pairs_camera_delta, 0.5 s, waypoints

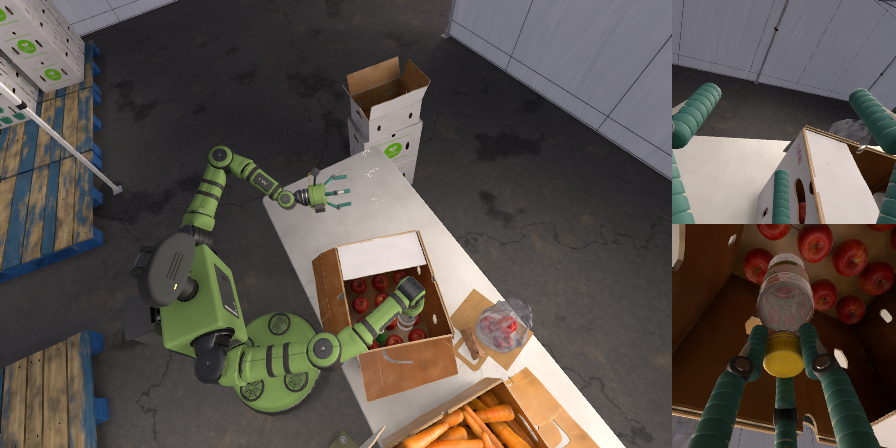R 249 289 1101, 19 46 87, -91 -26 33, 30. L 50 -122 1173, 99 -16 -1, 0 12 -99, 102. Camera 1455, -10 -50 -86

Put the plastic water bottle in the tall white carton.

R: position x=+9 y=+29 z=+50 rotation rx=-0.2 ry=-0.5 rz=+0.3 grip=-30 | L: position x=-1 y=+0 z=+0 rotation rx=+0.0 ry=+0.0 rz=-0.1
